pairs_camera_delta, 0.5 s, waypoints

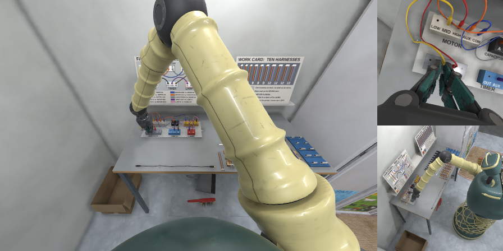R -264 25 862, 1 52 86, 100 1 -1, 8. Base. Head -18 40. Camera 639, 0 -77 -64

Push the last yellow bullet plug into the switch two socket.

position x=+1 y=+14 z=+11 rotation rx=+0.3 ry=-0.1 rz=+0.0 grip=-8 | base forward=+0 left=+0 turn_left=+0.0
